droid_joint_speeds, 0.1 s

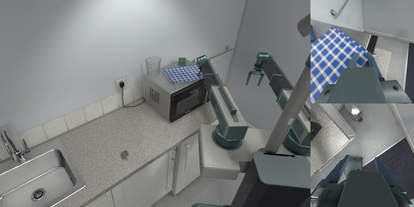R joints 0 149 193 0 -90 0, 793 -170 1183, 0 0 -100, 0 -100 0, 80. L joints 9 116 121 24 -56 -38, 825 214 1240, 61 -24 -76, -37 -93 0, 31. Torso joints 933. Camera -704 448 2107, 78 9 -62, 12 -99 0

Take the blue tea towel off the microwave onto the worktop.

[0.00, 0.000, 0.000, 0.00, 0.00, 0.00, 0.00, -0.03, 0.017, 0.017, -0.07, -0.05, 0.07, 0.62, 0.000]
